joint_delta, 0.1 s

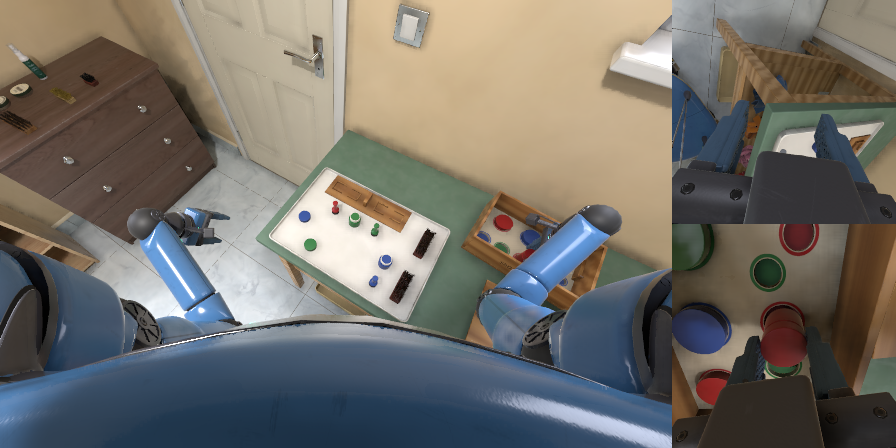R joints 50 21 83 0 -104 66, 389 -588 71, 0 0 -100, -90 44 0, 42. L joints 40 0 111 29 -102 34, 436 373 97, 39 -29 -87, 81 -34 48, 66. Torso joints 671. Base. Camera 93 2 817, 46 1 -89, 3 -100 0

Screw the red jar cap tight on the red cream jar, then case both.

R500498497500506500490 B500500500
